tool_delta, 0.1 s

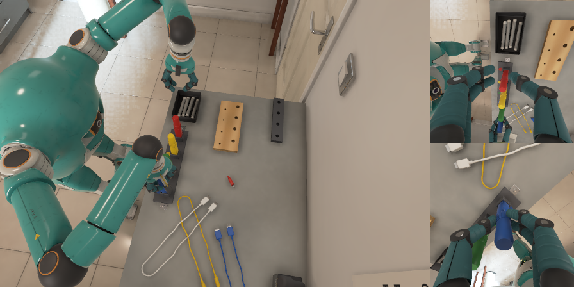R -156 831 296, 0 100 0, -81 0 -59, 16, tips 0 -17 145, 12 15 145, -12 18 146. L -110 724 597, -13 99 2, 98 13 -15, 24, tips 0 21 145, 12 -20 146, -12 -20 146. Base. Camera 948, 1 89 47, 100 -2 0

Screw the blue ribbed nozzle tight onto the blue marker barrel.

R501500502500500525485t500519492i500492498m500480491 L500500500500500500499t500500500i500500500m500500500 B500500500
